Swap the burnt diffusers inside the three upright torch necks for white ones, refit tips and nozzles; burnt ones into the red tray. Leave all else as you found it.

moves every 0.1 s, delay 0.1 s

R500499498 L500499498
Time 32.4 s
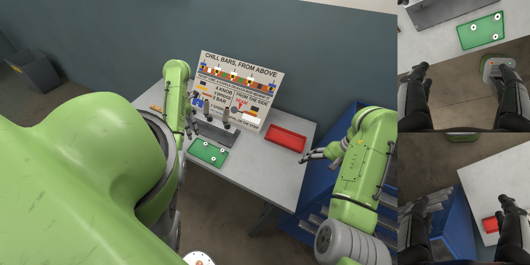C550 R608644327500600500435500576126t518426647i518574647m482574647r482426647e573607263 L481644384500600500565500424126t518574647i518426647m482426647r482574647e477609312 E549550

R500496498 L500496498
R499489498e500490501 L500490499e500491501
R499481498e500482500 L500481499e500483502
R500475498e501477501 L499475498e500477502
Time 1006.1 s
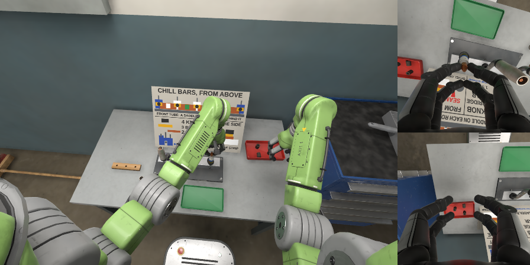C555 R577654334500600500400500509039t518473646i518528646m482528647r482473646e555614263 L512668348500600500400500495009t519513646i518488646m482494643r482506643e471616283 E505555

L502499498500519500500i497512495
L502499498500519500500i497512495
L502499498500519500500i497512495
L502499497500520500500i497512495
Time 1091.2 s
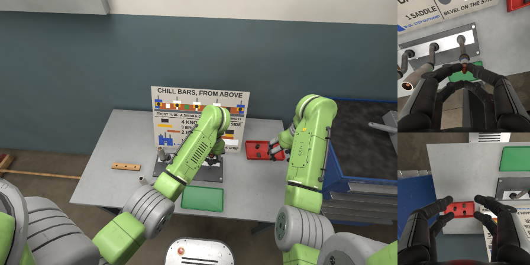C555 R577654333500600500400500509039t518473646i518528646m482528647r482473646e555613262 L510669339500600500593501464005t519511644i518490644m482496642r482505641e467617275 E505555

Li502540470
Li502539470
Li502540470
Li502540470
Li502540470
Li502539470
Li502539470
L498499495499502500500i502540470
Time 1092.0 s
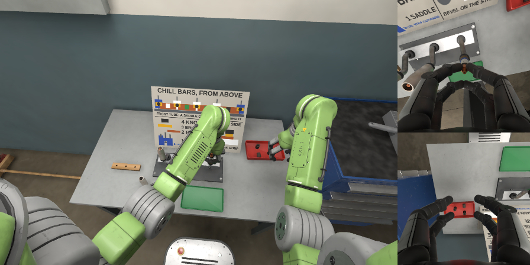C555 R577654333500600500400500509039t518473646i518528646m482528647r482473646e555613262 L510669339499600501593501463005t519511644i518491644m482496642r482505641e467617275 E505555

L498499495499503500500i503540470
L497499495500505500500i503540470
L497499495500507500500i503539470
L497499495500508500500i503539470
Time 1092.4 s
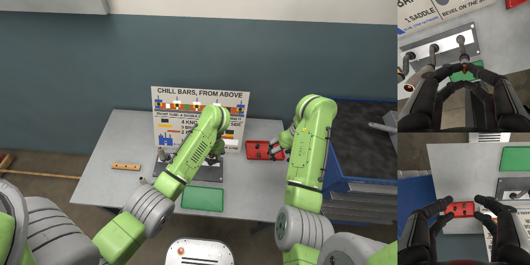C555 R577654333500600500400500509039t518473646i518528646m482528647r482473646e555613262 L510669339499600500591501459005t520511644i518491644m482496642r482505641e467617275 E505555

L498499496500508499500i503539470
L498499496499507499500i503539470
L497499495499507500500t498473484i503539470
L497499495500508500500i503539471
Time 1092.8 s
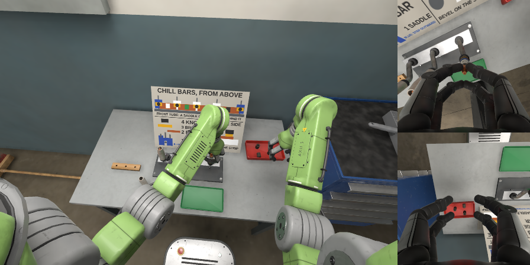C555 R577654333500600500400500509039t518473646i518528646m482528647r482473646e555613262 L510669340500600500586500449003t520510644i518491644m482496642r482505641e467617275 E505555

L497499495500508500500i503538471
L497499494500507500500i503538471
L497499494500507500500i503538471
L496499494499508500500i503539470
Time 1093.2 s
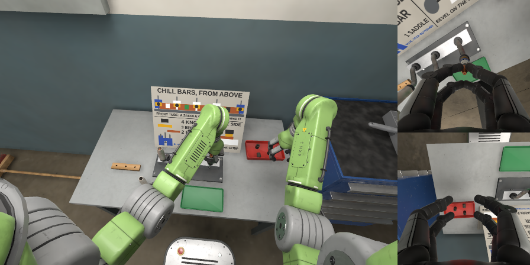C555 R577655333500600500400500509039t518473646i518528646m482528647r482473646e555613262 L509669340500600501580501440002t520510644i518492644m482496642r482505641e467616275 E505555

L496499494499508500500t499474483i500538472
L496499494500508500500
L496499494500508499500
L496499494499507499500
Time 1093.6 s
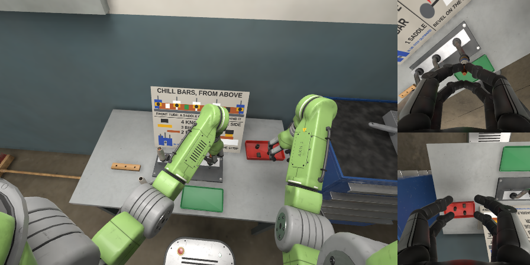C555 R577655333500600500400500509039t518473646i518528646m482528647r482473646e554613262 L509669340499600501573501431001t520509644i518492643m482496642r482505641e467616275 E505555

L496499494499507500500
L496500494500506500500
L496499494500504500500
hold
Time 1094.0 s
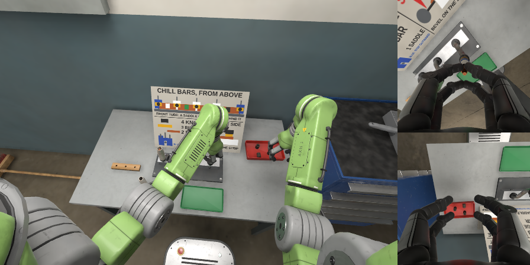C555 R577655333500600500400500509039t518473646i518528646m482528647r482473646e554613262 L509669340500600501566501425000t521508643i518492643m482496642r482505641e466615275 E505555

L496499494499501500500
hold
hold
hold
